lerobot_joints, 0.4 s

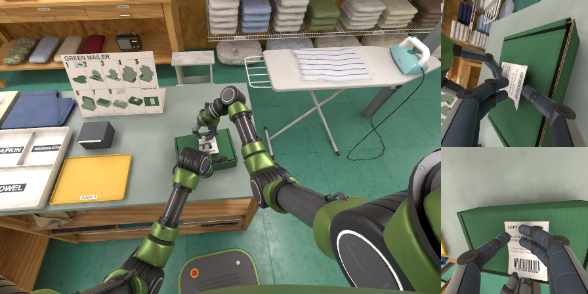R joints -5 27 73 54 -92 101, 628 -46 106, 0 24 -97, 0 -97 -24, 13, tips 0 -15 145, 12 15 147, -12 15 147. L joints -33 2 106 6 -90 30, 540 -54 111, 78 -23 -58, -62 -13 -77, 20, tips 0 20 145, 12 -17 146, -12 -17 146. Torso joints 718. Base. Camera 102 -14 850, 52 -11 -85, -20 -98 0
{"right_j1.pos": -5.5, "right_j2.pos": 27.2, "right_j3.pos": 73.0, "right_j4.pos": 53.7, "right_j5.pos": -91.8, "right_j6.pos": 101.4, "right_grip.pos": 10, "right_thumb_x.pos": 0.0, "right_thumb_y.pos": -15.2, "right_thumb_z.pos": 145.4, "right_index_x.pos": 11.5, "right_index_y.pos": 15.0, "right_index_z.pos": 147.0, "right_middle_x.pos": -11.5, "right_middle_y.pos": 14.6, "right_middle_z.pos": 146.5, "left_j1.pos": -33.3, "left_j2.pos": 2.5, "left_j3.pos": 105.5, "left_j4.pos": 6.1, "left_j5.pos": -89.8, "left_j6.pos": 30.2, "left_grip.pos": 16, "left_thumb_x.pos": 0.0, "left_thumb_y.pos": 19.5, "left_thumb_z.pos": 145.3, "left_index_x.pos": 11.5, "left_index_y.pos": -17.5, "left_index_z.pos": 146.5, "left_middle_x.pos": -11.5, "left_middle_y.pos": -17.3, "left_middle_z.pos": 146.5, "t1.pos": 718.2, "forward.pos": 0.0, "left.pos": 0.0, "turn_left.pos": 0.0}

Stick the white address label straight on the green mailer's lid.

{"right_j1.pos": -5.6, "right_j2.pos": 27.2, "right_j3.pos": 70.3, "right_j4.pos": 53.7, "right_j5.pos": -90.1, "right_j6.pos": 99.3, "right_grip.pos": 10, "right_thumb_x.pos": 0.0, "right_thumb_y.pos": -15.5, "right_thumb_z.pos": 145.4, "right_index_x.pos": 11.5, "right_index_y.pos": 15.4, "right_index_z.pos": 147.2, "right_middle_x.pos": -11.5, "right_middle_y.pos": 15.0, "right_middle_z.pos": 146.5, "left_j1.pos": -33.1, "left_j2.pos": 2.7, "left_j3.pos": 105.2, "left_j4.pos": 6.3, "left_j5.pos": -89.9, "left_j6.pos": 30.0, "left_grip.pos": 15, "left_thumb_x.pos": 0.0, "left_thumb_y.pos": 18.5, "left_thumb_z.pos": 145.3, "left_index_x.pos": 11.5, "left_index_y.pos": -17.4, "left_index_z.pos": 146.4, "left_middle_x.pos": -11.5, "left_middle_y.pos": -17.3, "left_middle_z.pos": 146.1, "t1.pos": 718.0, "forward.pos": -0.1, "left.pos": 0.1, "turn_left.pos": 0.0}
